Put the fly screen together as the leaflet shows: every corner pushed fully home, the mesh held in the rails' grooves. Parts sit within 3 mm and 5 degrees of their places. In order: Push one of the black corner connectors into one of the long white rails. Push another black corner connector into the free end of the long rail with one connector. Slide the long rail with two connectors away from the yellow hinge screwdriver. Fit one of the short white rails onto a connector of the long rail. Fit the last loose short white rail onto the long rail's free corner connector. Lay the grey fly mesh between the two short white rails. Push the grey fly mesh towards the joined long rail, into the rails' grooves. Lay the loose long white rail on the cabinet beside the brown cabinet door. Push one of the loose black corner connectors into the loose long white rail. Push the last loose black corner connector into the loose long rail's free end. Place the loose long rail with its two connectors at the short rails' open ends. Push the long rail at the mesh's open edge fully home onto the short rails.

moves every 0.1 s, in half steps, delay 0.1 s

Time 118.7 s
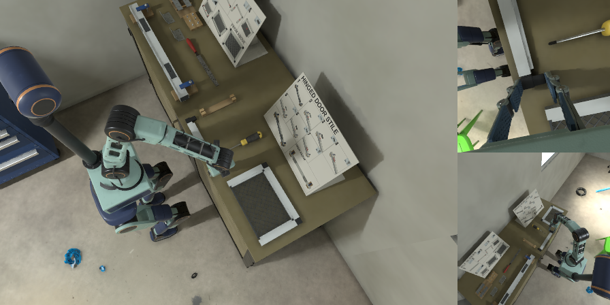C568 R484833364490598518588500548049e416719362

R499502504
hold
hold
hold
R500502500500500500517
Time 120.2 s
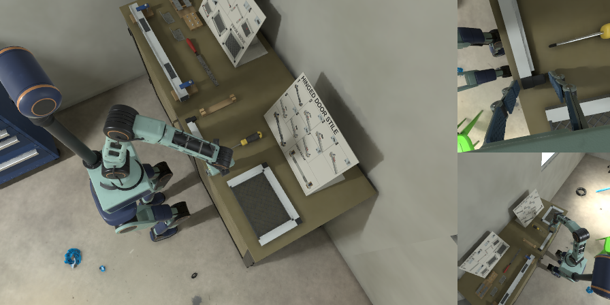C568 R484829364490598517588500548066e414718362

R469458546490500494500
R459470562484500492500
R455486568482500491500
R457496567484500492500
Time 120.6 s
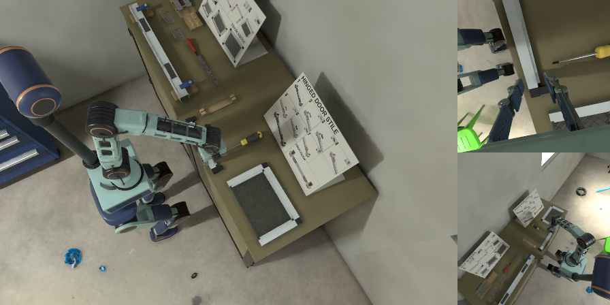C568 R475823377497600507588500548047e399714363

R460500560488500493500
R469502546493500497500
R480500529498500499500
R492500514
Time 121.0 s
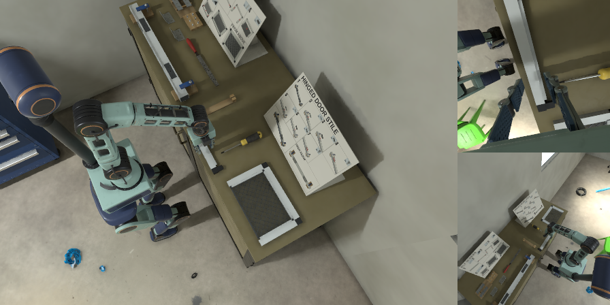C568 R469823387500600500588500548047e393713363

hold
hold
hold
R501524498
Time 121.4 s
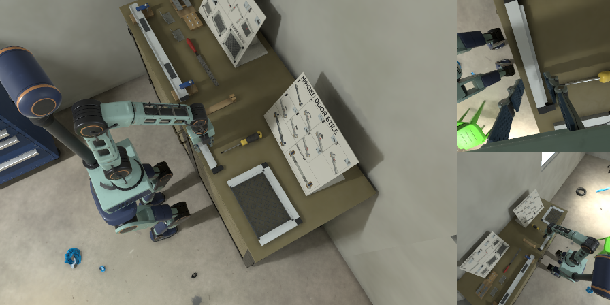C568 R469823387500600500588500548047e393713363

R503546497
R503546497
R503534499
R500522500
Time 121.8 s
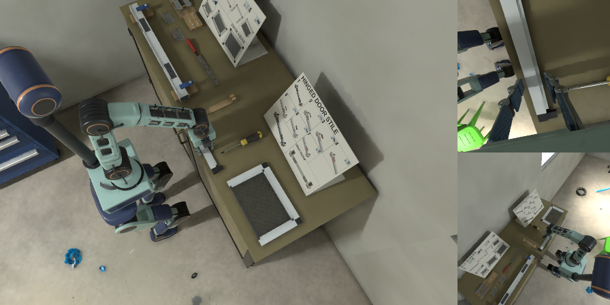C568 R469831387500600500588500548047e398714365

R500512500
R500504500
hold
R500502500500500500460
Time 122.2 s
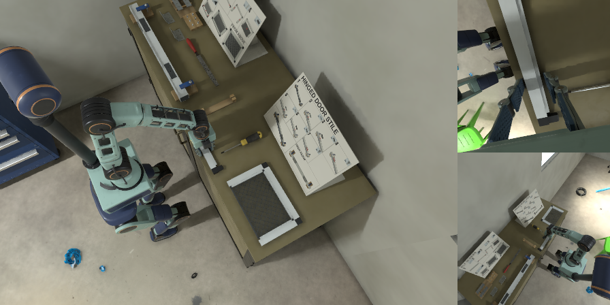C568 R469833387500600500588500548047e399714366

R500502500500500500460
R500502500500500500460
R502502501500500500461
hold
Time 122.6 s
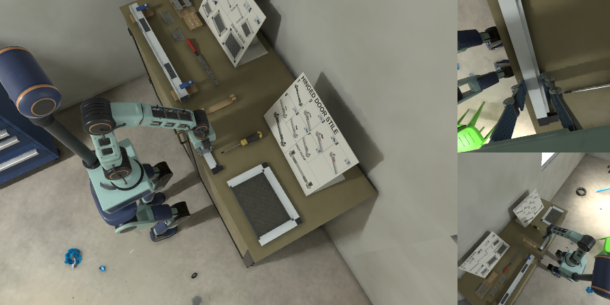C568 R469833387500600500588500548032e399714366

hold
hold
hold
R501480496
R507462488
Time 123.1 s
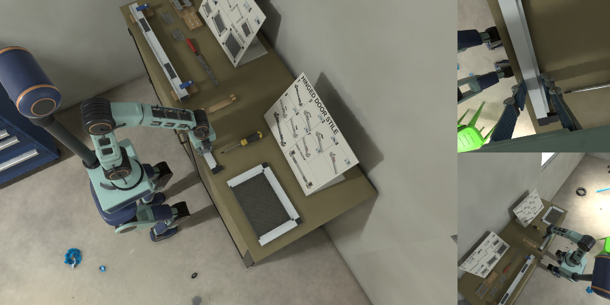C568 R469833387500600500588500548032e398714365

R519458456
R532468427
R543478411
R542490407
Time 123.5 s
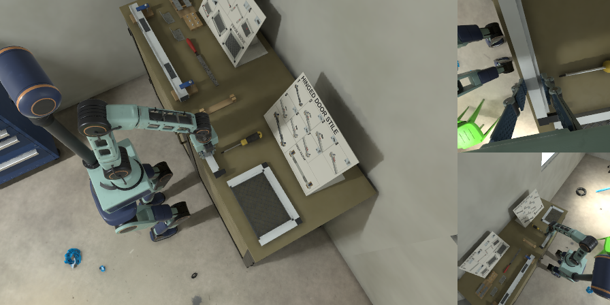C568 R474825375500600501588500548032e398714363

R542498407498500499500
R542500407
R541500409
R542498407
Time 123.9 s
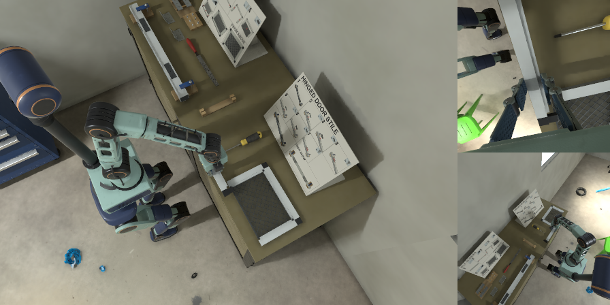C568 R484824355499600500588500548032e406716361

R542498407
R542500407
R543500405
R541500409
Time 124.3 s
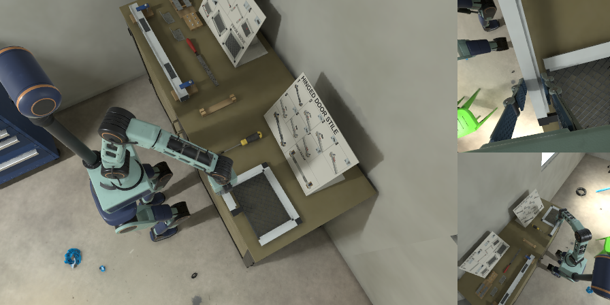C568 R493824334499600501588500548032e418719357

R542502407
R539506408
R538516412
R534526423
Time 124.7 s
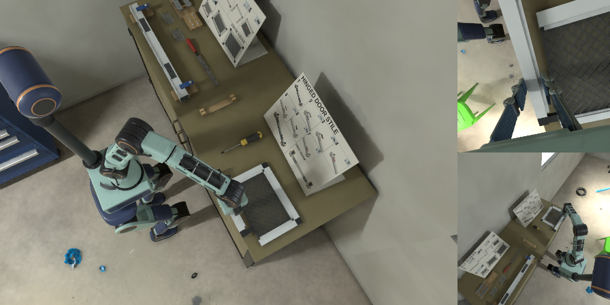C568 R502825314499600501588501548032e430726350

R522532453
R508530484
R502518501
hold
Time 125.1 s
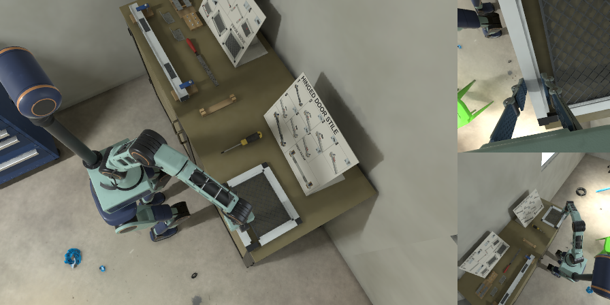C568 R505831305500600500588500548032e435730347

hold
hold
hold
R502500501
R504502501
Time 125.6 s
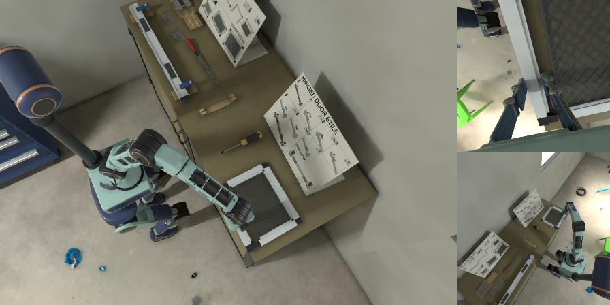C568 R506832305500600500588500548032e435730347

R506504502
R504504501
R500506500
R499506502
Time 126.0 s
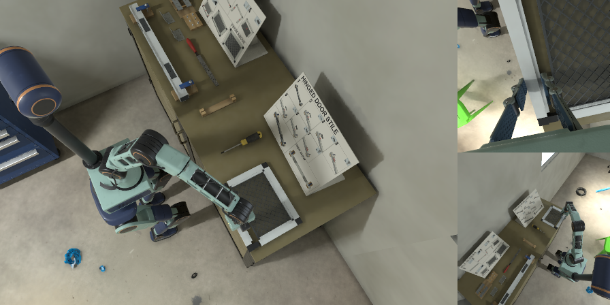C568 R506833305500600500588500548032e436731347

R499506502
R500498500
hold
hold
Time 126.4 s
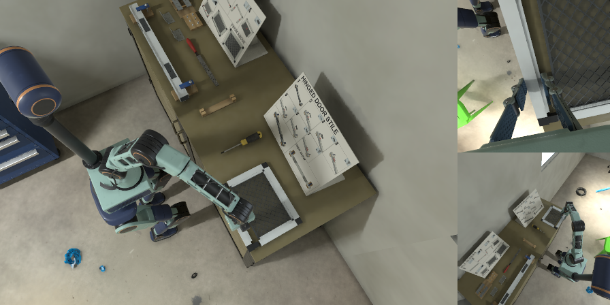C568 R506833306500600500588500548032e436731346

hold
hold
hold
R504500501
R505500504
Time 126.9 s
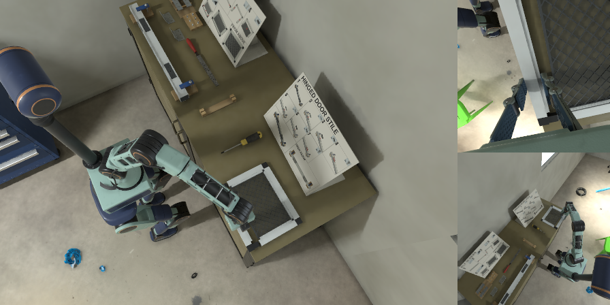C568 R507833306500600500588500548032e436731347

R507500505
R507500505
R507500505
R507500503
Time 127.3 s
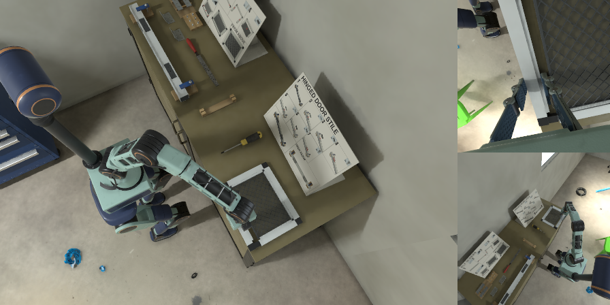C568 R508833307500600500588500548032e437731347

R506500502
hold
hold
hold
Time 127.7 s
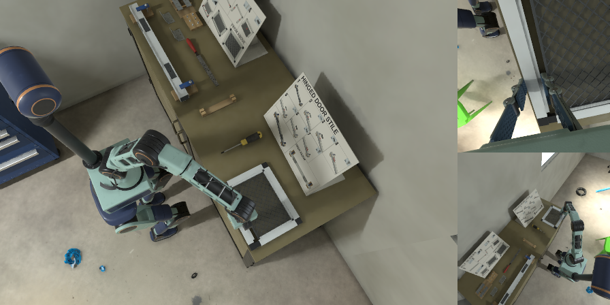C568 R509833307500600500588500548032e437732347

R498500499498500499514
R498498499498500499507
R499492497
R497486503
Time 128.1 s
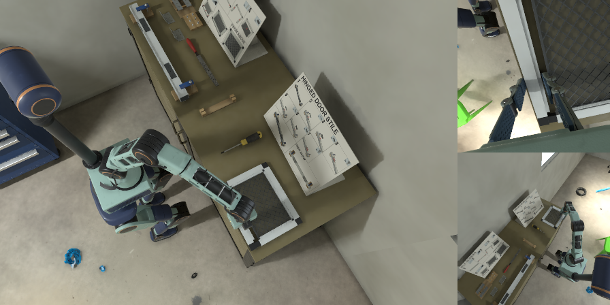C568 R508832307500600499588500548039e436731347

R484488526
R475496548
R485500539
R502500518
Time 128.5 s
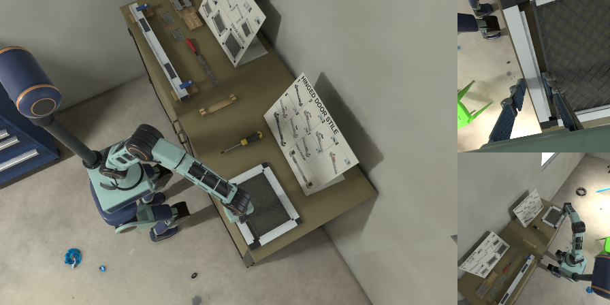C568 R505831314500600499588500548039e432727351

R514500508502500501500
R517500511
R517502511
R517500511
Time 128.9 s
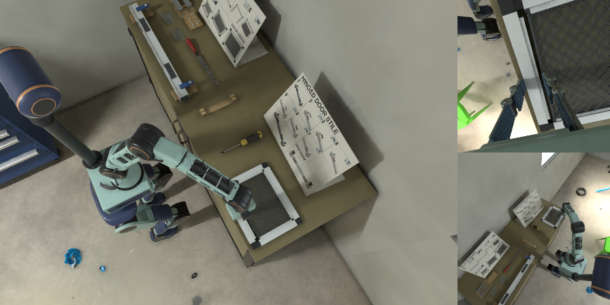C568 R508831316500600500588500548039e434729351

R514500508
R511500504
hold
R502498501
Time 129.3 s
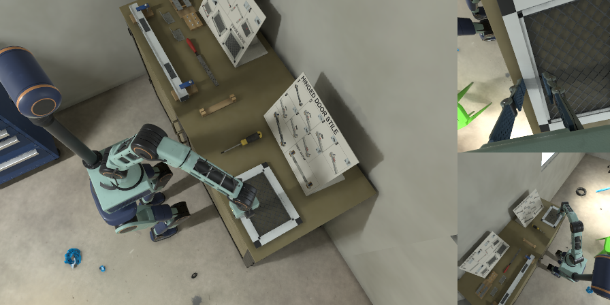C568 R510831317500600500588500548039e435730351

R500482500
R497460501499500497500
R491436501497500490500
R486422503495500481500
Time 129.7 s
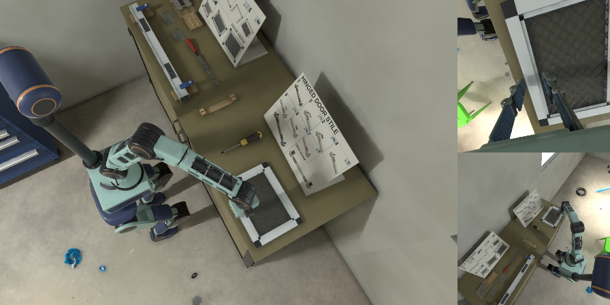C568 R510823317503600499588498548039e431726352

R483418504490500475500
R482424508491500473500
R485446507495500481500
R490466503497500490500
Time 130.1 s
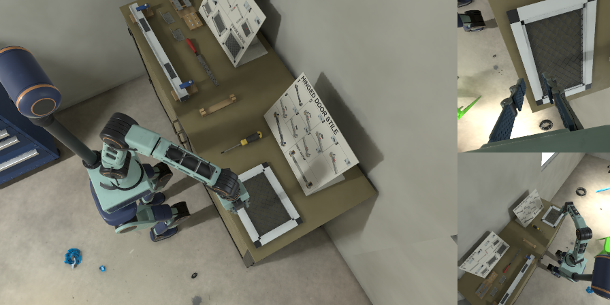C568 R506807318522597493586485548039e412717355

R497484501499500497500
hold
hold
R500502500500500500500
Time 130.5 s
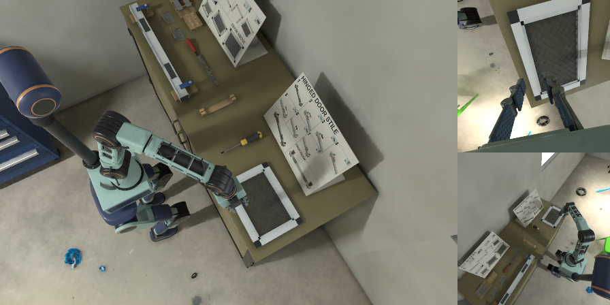C568 R506805319523597492586484548039e410717356

hold
hold
R502500522500500500540
R505500549500500500540
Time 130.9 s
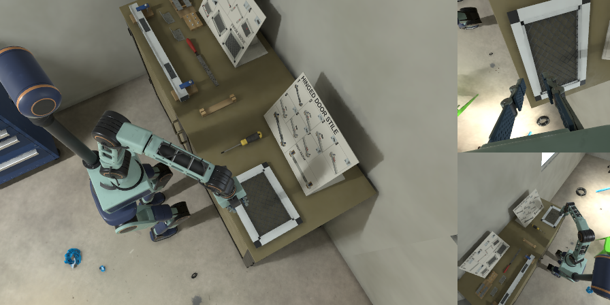C568 R506805320523597492586483548041e410717356

R507500576500500504540
R508500595503500508540
R510502602504498506533
R509506604507498505500
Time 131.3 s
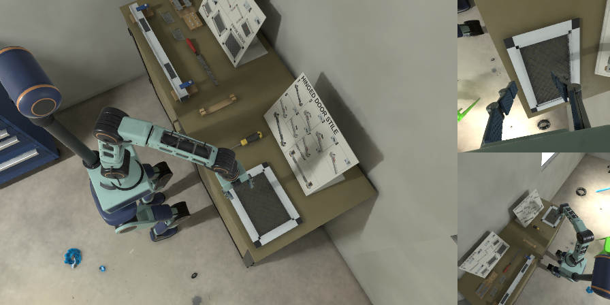C568 R508805339520598494586486549091e410717360

R508518602507500509500
R508534597506500511500
R507556578504498517500
R504576557505498521500
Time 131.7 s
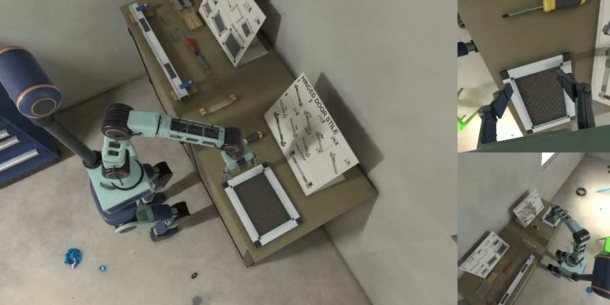C568 R509812360511599497587492548096e417719364

R503590531504500519500
R501592515503500514500e554528514
R499566504e535520509
R500544500e518512505
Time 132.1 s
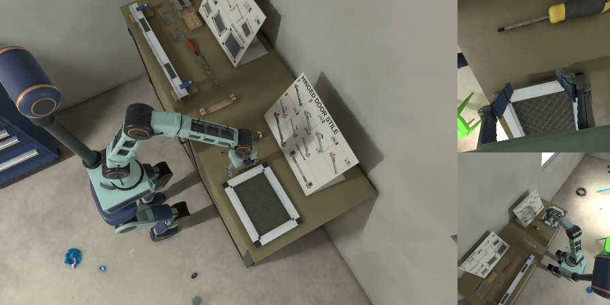C568 R510831365500600499587501548096e429725367

R501522496
R501512496
R502504494
R503500493
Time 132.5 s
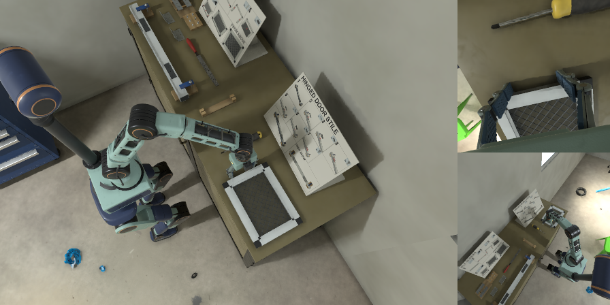C568 R510834364500600500588500548096e430726367

R505500493
R505500493
R505500493
R502500494
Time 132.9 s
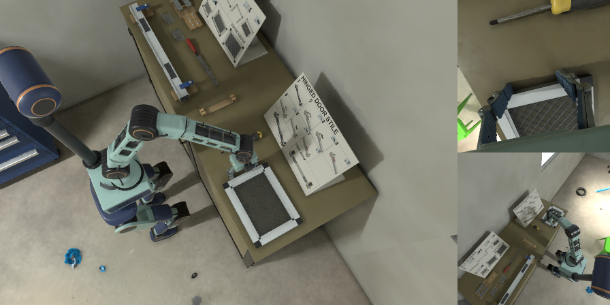C568 R511834362500600500588500548096e431727366

R501500496
R501498498
R499492502
R497484503
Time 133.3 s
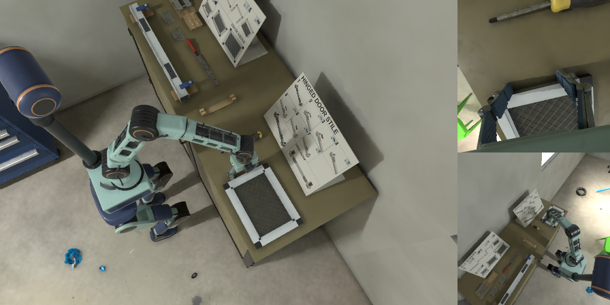C568 R511833362500600500588500548096e431727366

R501476496
R510468485
R518454470500500496500
R521442461499500491500
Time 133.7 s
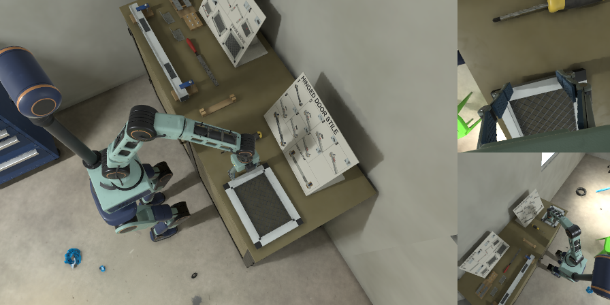C568 R513826359502600499587499548096e429725365

R523434457499500485500
R525436458499500480500
R526438461497500480500
R523442462498500482500
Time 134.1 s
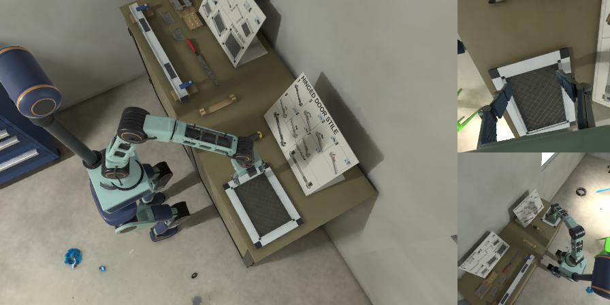C568 R518812350515599498587488549096e423722362

R517458472498500489500
R509474482
R505488493499500497500
hold
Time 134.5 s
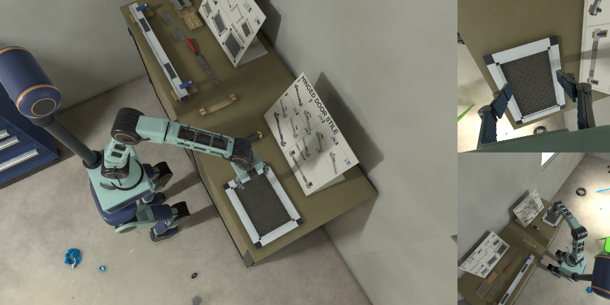C568 R521805345521598498586483549096e421721360

hold
hold
hold
Re503500508
hold
